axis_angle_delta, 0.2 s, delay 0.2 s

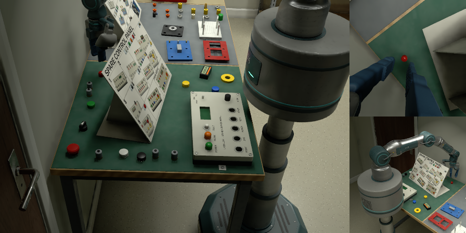R 692 -270 93, -1 1 -100, -56 83 1, 32. Base. Camera 568 1084 911, -10 -76 -64, -99 10 4

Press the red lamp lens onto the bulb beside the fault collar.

position: 0.0 0.1 -3.7; rotation: -0.36 -0.93 0.00 0.6
base: 0.0 0.0 0.0
